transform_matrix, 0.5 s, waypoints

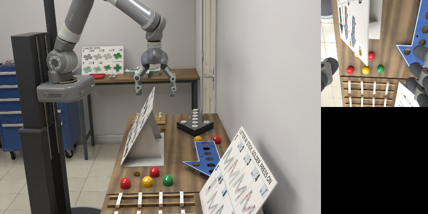R 571 -199 336, -1 0 -100, 98 19 -1, 116, tips 0 -71 176, 30 69 178, 0 68 178, -30 68 178. Base. Camera 902 -1678 700, -20 94 -28, 98 20 -3
matrix: -0.187 0.982 -0.007 0.571 0.982 0.187 0.000 -0.199 0.002 -0.007 -1.000 0.336; gripper: 0.116; thumb: 0.000 -0.071 0.176; index: 0.030 0.069 0.178; middle: 0.000 0.068 0.178; ring: -0.030 0.068 0.178
base: 0.000 0.000 0.000

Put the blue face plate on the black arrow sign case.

matrix: -0.187 0.982 -0.005 0.570 0.982 0.187 0.000 -0.199 0.001 -0.005 -1.000 0.337; gripper: 0.117; index: 0.030 0.070 0.178; middle: 0.000 0.069 0.178; ring: -0.030 0.069 0.178
base: 0.030 0.000 0.000
